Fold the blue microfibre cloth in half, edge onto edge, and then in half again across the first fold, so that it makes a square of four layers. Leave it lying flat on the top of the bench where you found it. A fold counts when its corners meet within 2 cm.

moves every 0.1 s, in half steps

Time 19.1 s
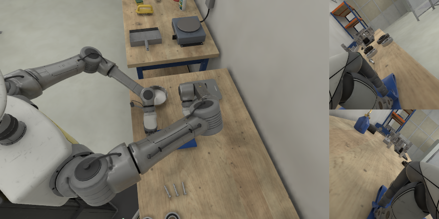C559 R539718349504595469514469406000t517541634i518558635m507549568r489546560e535627322 L481718340504595469486531594000t518455632i518438635m507451568r489454561e407651416

Rt504535483e495500509 L497498500t503471485
Rt504535483 Lt503471485
Rt504535483 Lt503471485
Rt503530486i505471485m500500501r500500502 Lt502476489i505528487m500500502r500500501
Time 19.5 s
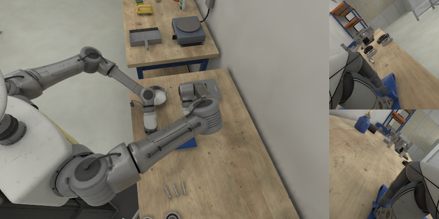C559 R539718349504595469515469406000t517542634i518559635m507549568r489546560e535627322 L481718340504595469486531594000t518455632i518438635m507451568r489454561e407650416

R497496500t501517494i502484493m500499505r500499506 L497498500t500490496i502515494r500502505
R496496507501502499500t499500499i499501499m500498510r500497508e489498517 L496496507501502499500t498507501i499498500m500501506r500500507
R495494517503506497500t499493500i499509500m500499506r500499506e485496522 L495494517504506498500t498514502i499491501m500501510r500502508
R492494529504506498500t498488500i499513500r500499505e480498530 L492494529t497516502i499489501
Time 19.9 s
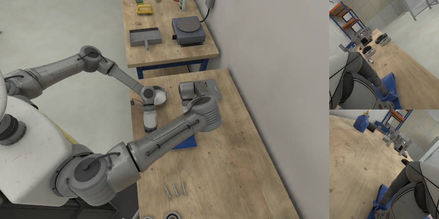C559 R539717351504595470512470405002t516537634i517564635m507547576r489544568e534625324 L481717343504596471488529595006t516465634i517433636m507453577r489456569e407649416

R493494534t498487500i499513500m500500502r500499504e477504530 L493496534503502500500t498510501i499492500m499500506r500502503
R491492536503500500500t499494500i499506500m500499503e477506530 L491494536503502500500t500503500i500498500
R491494533504500501500t500499500i499500500m500500502r500500501 L493494534504500501500t500499500m500500501
R494494533t500502500i500498500m500501502 L493494534504500501500i500501500
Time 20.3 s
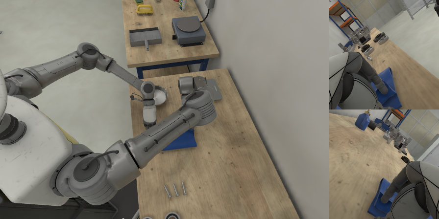C559 R538716359503596473511472405015t515529634i516573635m507546579r489543572e530625330 L480717351504596473489527596014t515471634i517428636m507453580r489457571e405647418

R494494533503500500500i500498500 L494494536504500501500
R493494534504500498500 L494494536
R493494534506500500500t500498500i500501500 L494494533503500500500i500499500
R492482529510500501500t499495500i500504500 L494484527508500500500t500504500i500496500
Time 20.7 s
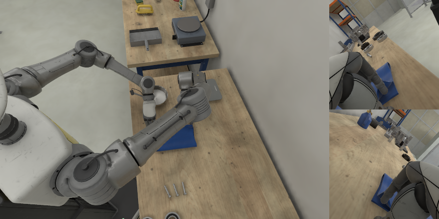C559 R537715367503597475511475404015t515529634i516572635m507547580r489543572e526627334 L479715358504597475488525596014t515470634i517428636m507453580r489457571e402645420

R492464520514500502500t500498500i500501500 L495466520514500502500t500501500i500499500
R496450510517500502500t500497500i500504500 L496450510517500502500t500503500i500497500
R499444501518500501500t500499500i500501500 L497444503517500502500t500500499i499500500
R498448496516500501500t500496500i500505500 L497450497516500504500t499503500i499496500
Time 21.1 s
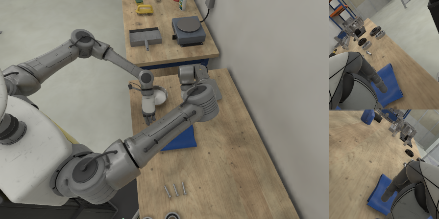C559 R536705370502599488512488401020t514525634i517576635m507548580r489543572e530618330 L478705361502599487488513598018t515473634i516426636m507453580r489457571e403632423

R498458496511500502500 L497460494511500502500t499505500i500495500
R499474499 L498474496507500501500
Rt500498500
R499498499500500500500
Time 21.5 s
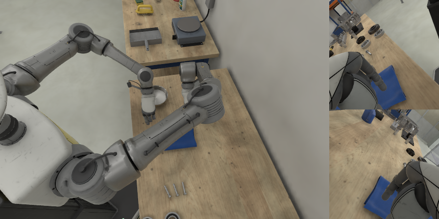C559 R537701370501600492512491401025t514522634i516579635m507548580r489543572e533613326 L478701361501600492488508599025t514478634i517421636m507453580r489457571e405625423

hold
L496498499
R491496495500506500500 L490490510
R484496491500512500500 L482480525
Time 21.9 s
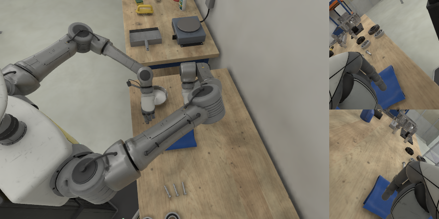C559 R536701369501600492509492401025t514522634i516579635m507548580r489543572e533613326 L478700363501600492488508599025t514478634i517421636m507453580r489457571e404624423

R480494487501520499500 L473470540503502500500
R474494484501526499500 L464464554
R470494480503532500500 L452462562503504500500
R467494477503536500500 L437466567504506501500
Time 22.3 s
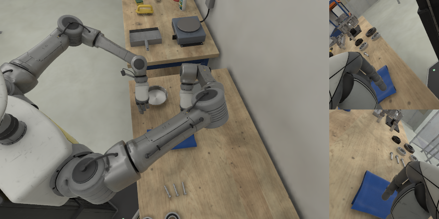C559 R530700366500600493488493401025t514522634i516579635m507548580r489543572e536613322 L469693375502600494490506599025t514478634i517421636m507453580r489457571e395619428

R465492476503538500500 L426472567503510503500
R464492477503538500500 L419478563501514501500
R465492476501538501500 L414484559501516501500
R465494476501538501500 L414488557501516501500
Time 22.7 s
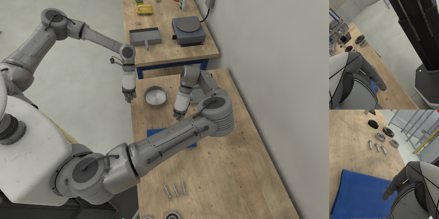C559 R523699361500600495461495408025t514522634i516579635m507548580r489543572e540613315 L452689389501600496500504600025t514478634i517421636m507453580r489457571e378614432

R465494476504538501500e516498468 L424490549500514503500
R464494474504538501500 L435490543500512503500
R461498472501538501500 L449492534501510501500
R457502470501538501500 L460494525501508501500
